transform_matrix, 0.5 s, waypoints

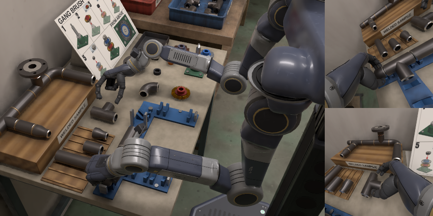R 598 -48 60, 2 69 -72, 100 -3 0, 54, tips 15 12 125, 24 81 125, 6 81 126, -10 40 67, -21 39 59. L 464 253 44, 1 -13 -99, -100 -1 -1, 34, tips 16 -22 124, 23 -71 125, 6 -70 124, -10 -43 56, -22 -42 51. Base. Camera 146 749 880, 21 -69 -69, -95 -32 2
right matrix: 0.023 0.999 0.022 0.598 0.724 -0.032 0.689 -0.048 0.689 0.001 -0.725 0.060; gripper: 0.054; thumb: 0.015 0.012 0.125; index: 0.024 0.081 0.125; middle: 0.006 0.081 0.126; ring: -0.010 0.040 0.067; little: -0.021 0.039 0.059
left matrix: 0.004 -1.000 0.007 0.464 -0.991 -0.005 -0.131 0.253 0.131 -0.006 -0.991 0.044; gripper: 0.034; thumb: 0.016 -0.022 0.124; index: 0.023 -0.071 0.125; middle: 0.006 -0.070 0.124; ring: -0.010 -0.043 0.056; little: -0.022 -0.042 0.051
base: 0.000 0.000 0.000

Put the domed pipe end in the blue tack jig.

right matrix: 0.023 0.999 0.022 0.599 0.724 -0.032 0.689 -0.049 0.689 0.000 -0.725 0.060; thumb: 0.014 0.012 0.125; index: 0.023 0.082 0.125; little: -0.020 0.039 0.060
left matrix: 0.004 -1.000 -0.001 0.463 -0.991 -0.004 -0.134 0.252 0.134 0.001 -0.991 0.041; gripper: 0.052; thumb: 0.016 -0.013 0.124; index: 0.023 -0.079 0.125; middle: 0.006 -0.083 0.126; ring: -0.010 -0.042 0.060; little: -0.021 -0.040 0.054
base: 0.000 0.000 -0.001
